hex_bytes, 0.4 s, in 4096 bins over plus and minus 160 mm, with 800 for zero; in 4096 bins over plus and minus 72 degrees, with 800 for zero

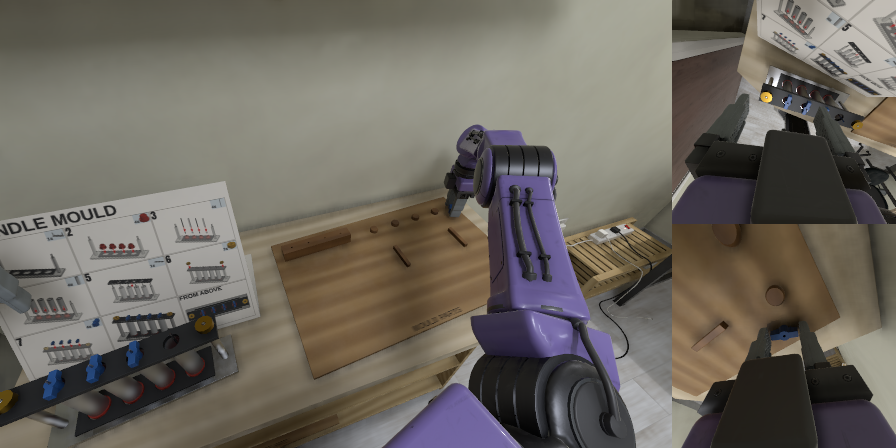R 354 546 651, 0 100 0, 5 0 100, 42. L -454 320 167, 0 100 0, 83 0 56, 94. Base. Head -34 43. Camera 1426, 0 69 73, 100 0 0

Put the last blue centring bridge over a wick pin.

8237E776A800800800B70800800800800800800000800800800800800
